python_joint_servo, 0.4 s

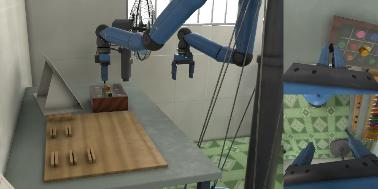R joints 0 -6 117 0 -111 33, 390 -216 80, 0 0 -100, 54 84 0, 94. L joints -9 38 59 0 -97 56, 646 129 104, 0 0 -100, -74 68 0, 14. Torso joints 725. Base. Camera -396 1317 496, 54 -79 -29, -82 -57 1
right.servo_j([0.001, -0.102, 2.039, 0.001, -1.935, 0.570])
right.gripper.move(0.094)
left.servo_j([-0.152, 0.662, 1.032, 0.002, -1.693, 0.979])
left.gripper.move(0.014)
torso.move(0.725)
base.move(0.000, 0.000, 0.000)

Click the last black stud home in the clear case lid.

left.servo_j([-0.154, 0.651, 1.023, 0.002, -1.673, 0.981])
left.gripper.move(0.000)
